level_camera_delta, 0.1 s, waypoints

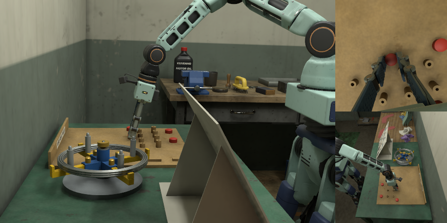R -109 364 1350, -24 97 -2, -10 0 100, 27. Base. Camera 1249, 1 21 98, 100 -4 0

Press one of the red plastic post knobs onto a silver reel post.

R500500500501500499487 B500500500
